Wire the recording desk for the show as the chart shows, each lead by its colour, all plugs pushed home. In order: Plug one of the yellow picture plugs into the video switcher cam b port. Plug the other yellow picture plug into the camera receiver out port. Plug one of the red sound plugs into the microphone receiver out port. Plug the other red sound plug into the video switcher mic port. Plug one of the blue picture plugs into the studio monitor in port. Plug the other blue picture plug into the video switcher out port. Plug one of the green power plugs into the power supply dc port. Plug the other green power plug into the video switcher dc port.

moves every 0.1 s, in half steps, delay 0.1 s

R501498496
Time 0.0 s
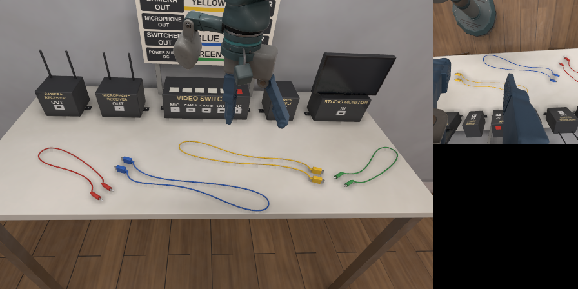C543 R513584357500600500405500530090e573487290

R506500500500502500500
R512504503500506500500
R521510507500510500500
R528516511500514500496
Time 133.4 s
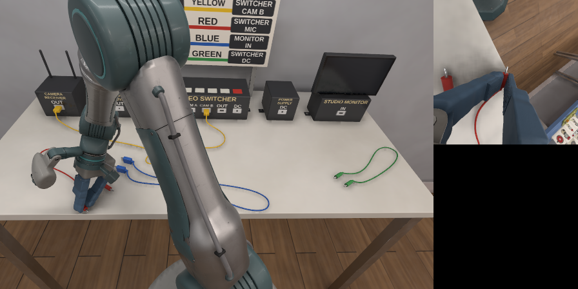C543 R416659350470589465443454432007e478531325

R500476518505486495500
R499480529507484496500
R502484533507484496500
R504488534507484496500
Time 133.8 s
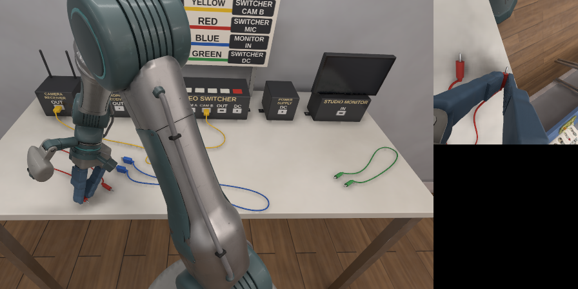C543 R415654354476591466449458425007e478531325

R502490532507484496500
R501490527507488496500
R501492523505490497500
R500494516504492499500
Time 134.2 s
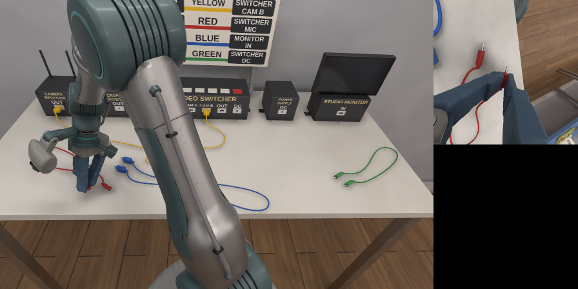C543 R416653361482593468455463418007e476532327

R501496511502494499500
R501496502502498499500
hold
hold
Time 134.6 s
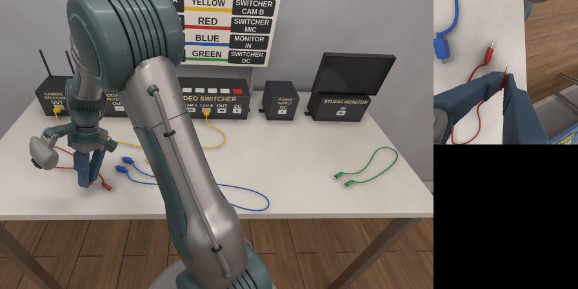C543 R416652364485594469459466415007e476533328

hold
R501496502500496500500
R502496507500492498500
R503496511500486498500
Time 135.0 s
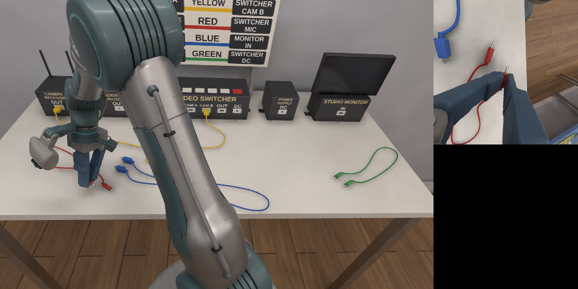C543 R416652365486594469460466415007e475533328

R502494515503482497500
R503492519503478495500
R505492522503474495500
R506492526503472495500
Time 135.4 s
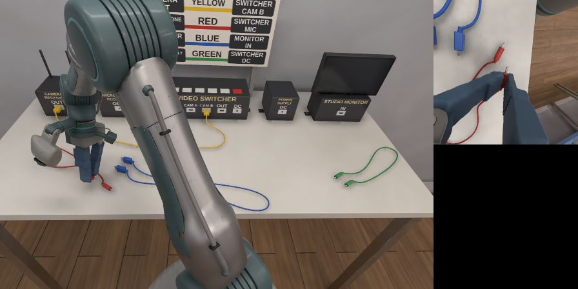C543 R416651368492595469470468410007e473535330

R505490530503470495500
R505490530503468495500
R507490531506468493500
R507492531506470493500
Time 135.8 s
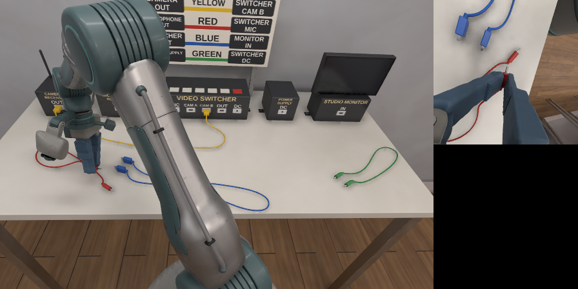C543 R417649375503596471492471405007e470538333

R503492530505470495500
R503492530507468496500
R503490530507468496500
R503490530507468496500
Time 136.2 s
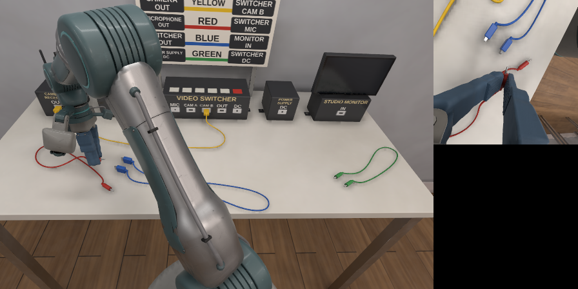C543 R418648382513596477513475404007e467541335

R505492530507468496500
R505494530507470496500
R504494532507470498500
R502494532507470498500
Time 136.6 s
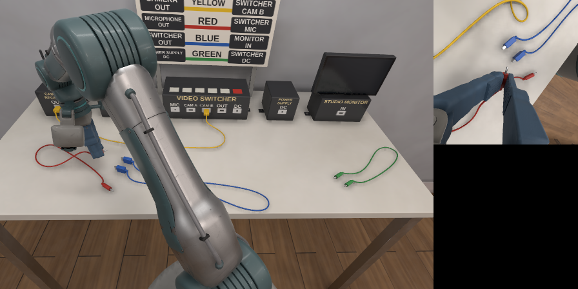C543 R419647389520597485534479408007e465542336

R504496532507468498500
R504496532509468498500
R504496534509470498500
R502496533509470498500
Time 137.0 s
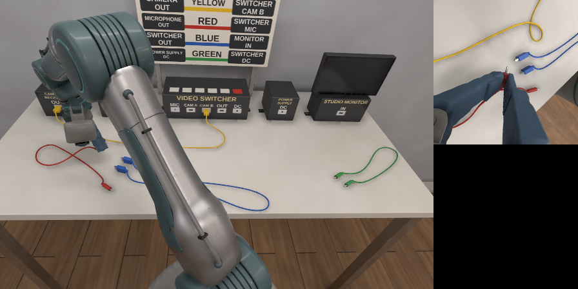C543 R419647396524597495554483418007e464544337

R500498533508470500500
R502498533508468500500
R504498534508468500500
R502500532508470500500
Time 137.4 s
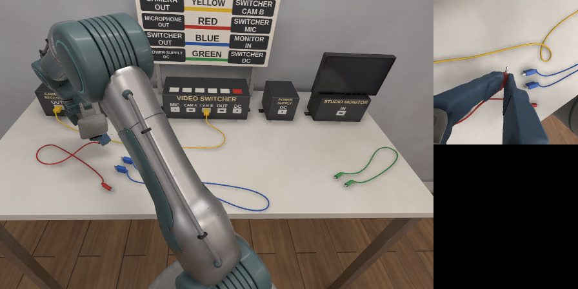C543 R420647404524597506572486432007e464544338

R500500533508470500500
R500500533508470502500
R501502531508470502500
R501502531510470502500
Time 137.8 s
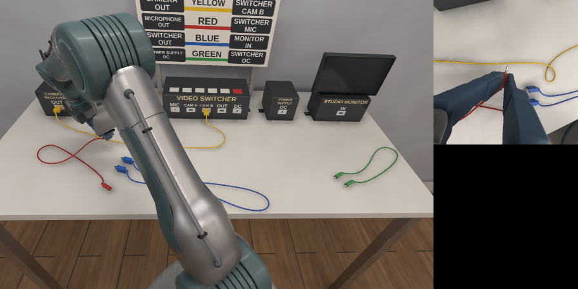C543 R419648411522597515584489447007e464544338

R499500531509470504500
R501500531507470504500
R502502532507468504500
R502504533507470504500
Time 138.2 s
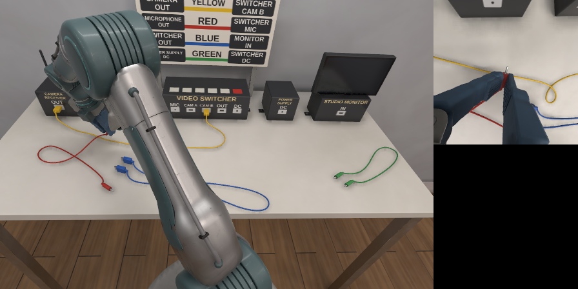C543 R419649419514596525595494469007e466543339

R501502531507470504500
R501502529507472504500
R502500525507474504500
R501500521505478503500
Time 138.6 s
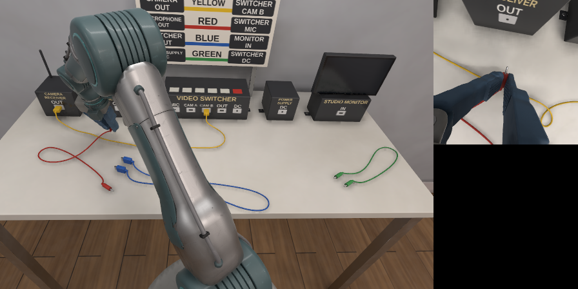C543 R420650426506595532599497490007e468543340

R500500516503482503500
R501500513503486503500
R500498508501490502500
hold
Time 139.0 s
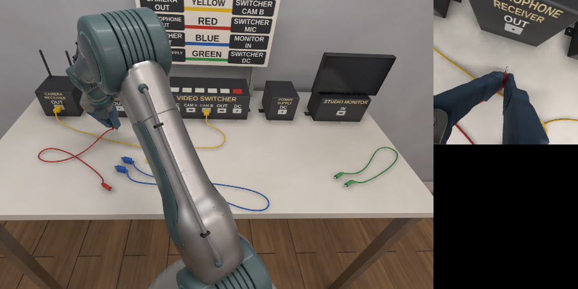C543 R419651429500594534600499503007e470543341

hold
R502498499502500500500
hold
hold
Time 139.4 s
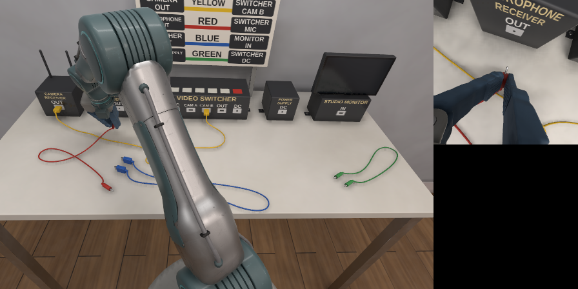C543 R419651430499594535600500504007e470543342

R501496496498500501500
R499496496494500500500
R500498498492500500500
R500500498488500499500
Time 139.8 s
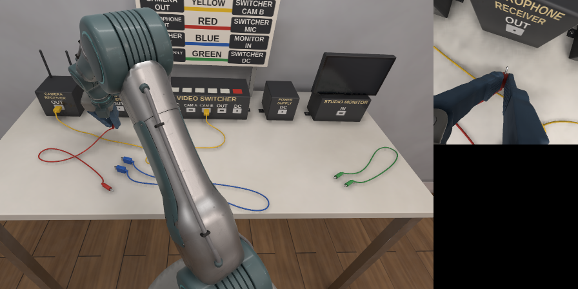C543 R419651430499595532600500504007e470543342

R500500498486500499500
R499500498484500500500
R499500498480500499500
R499500498478500499500
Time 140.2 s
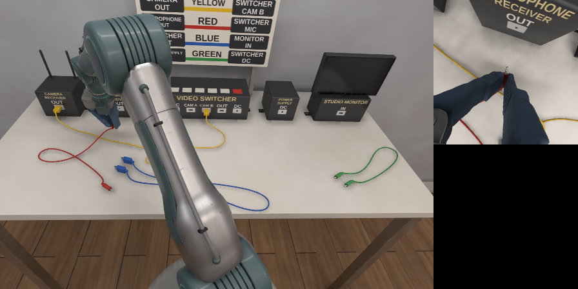C543 R419651430499598521600500504007e470546345

R497500497480500499500
R499500498482500500500
R500498498485500501500
R500498498487500501500
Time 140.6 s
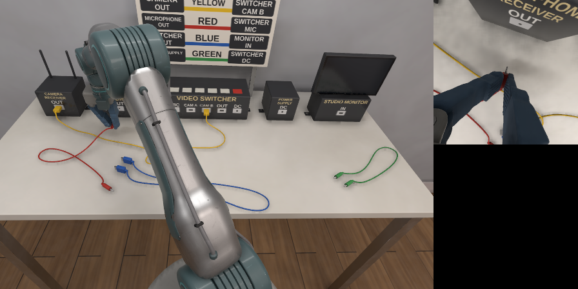C543 R418652430500600507600500504007e468552351

R499498496490500500500
R500498498494500500500
hold
hold
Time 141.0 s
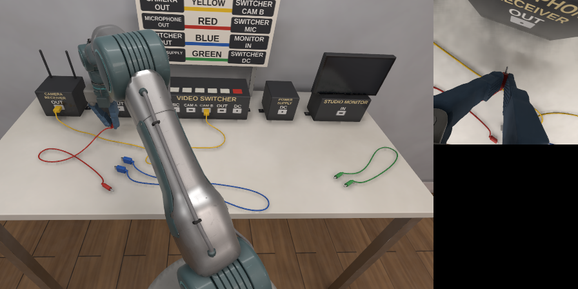C543 R418652430500600500600500504007e467555354

R500496498500500500500
hold
hold
R502498500
R500498506
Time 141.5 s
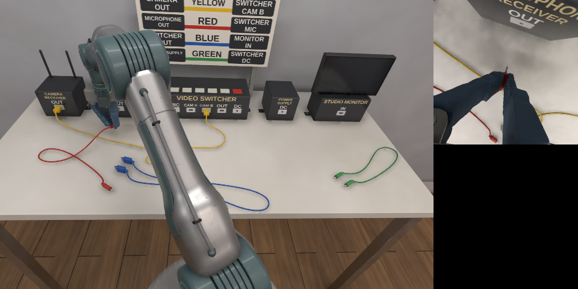C543 R418652430500600500600500504007e467555354

R501498513
R502496517
R501496523
R498498524500502500500
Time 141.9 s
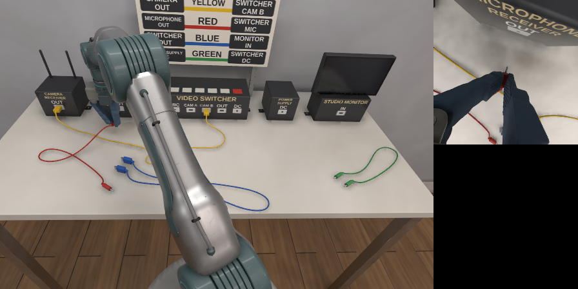C543 R418652433500600500600500504007e467557356

R497498528
R499496531
R501496529
R500498527
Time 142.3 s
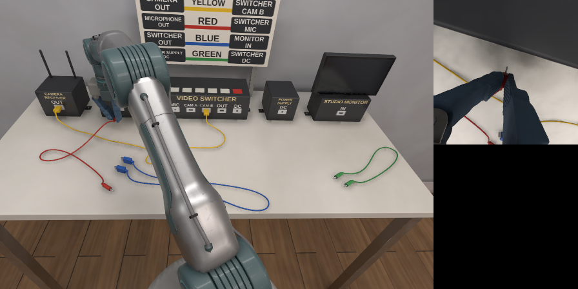C543 R418652439500600500600500503007e466563361

R501496523
R501498519
R501496515
R500498510
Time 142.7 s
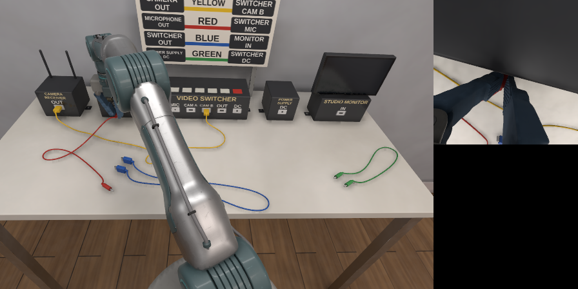C543 R417652444500600500600500503007e465568364

hold
hold
hold
R500498498500502500500
hold
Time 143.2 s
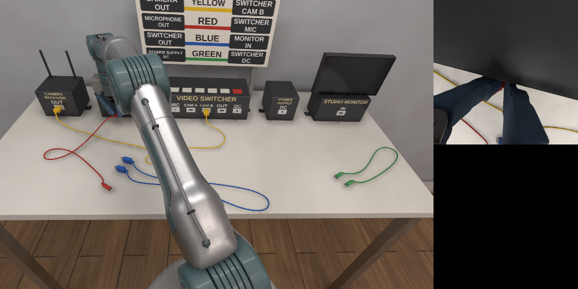C543 R417652446500600500600500503007e465570365

R502498499
hold
R502496499
R500496500
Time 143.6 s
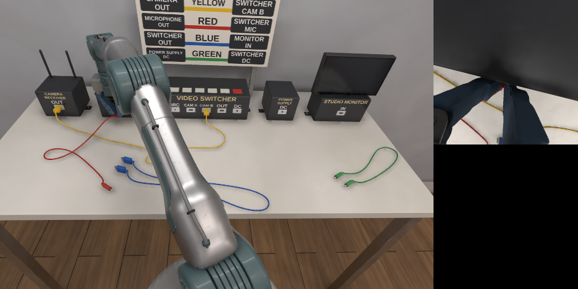C543 R417652446500600500600500502007e465570366

hold
R502498500
hold
R501496502
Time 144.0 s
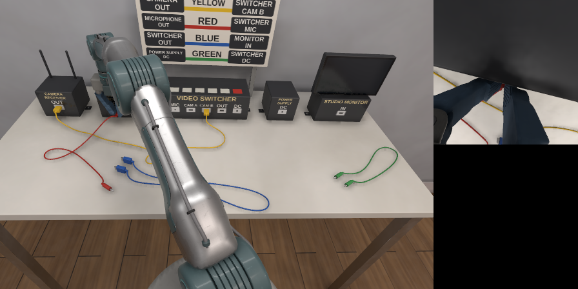C543 R417652447500600500600500502007e465571366

hold
R500498498
R501498496
hold
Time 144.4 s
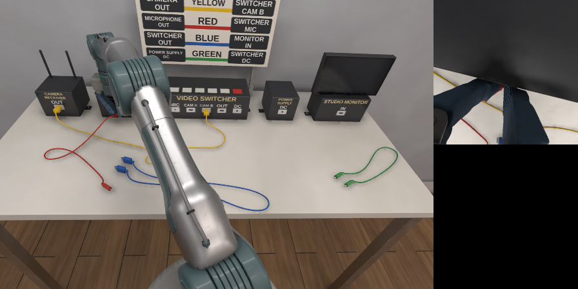C543 R417652447500600500600500502007e465571366

hold
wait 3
R502498499
R502498500
hold
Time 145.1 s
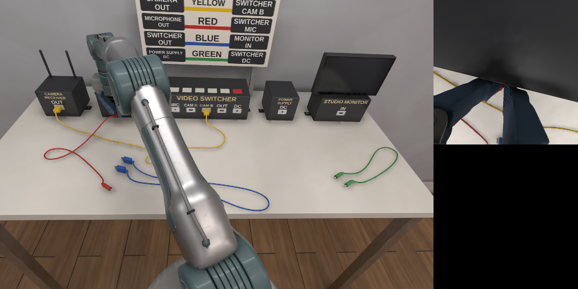C543 R417652447500600500600500502007e465571366

R501496502
hold
R502498500
hold
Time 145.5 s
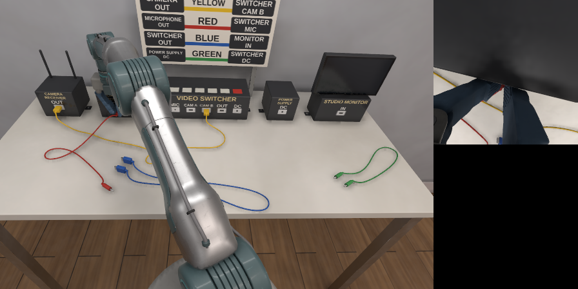C543 R417652447500600500600500502007e465572366

R502498499
hold
R502496500
R502496500
R501496502
